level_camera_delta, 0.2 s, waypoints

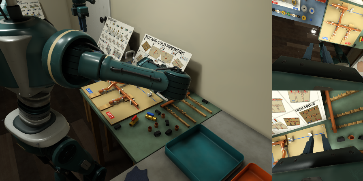R 100 582 838, 28 89 36, 56 15 -82, 27. L -296 320 1059, 0 100 0, 57 0 -82, 30. Base. Camera 683, 0 58 82, 100 -1 0

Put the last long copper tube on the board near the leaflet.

R534503473507501496494 L500500500500500500500 B500500500
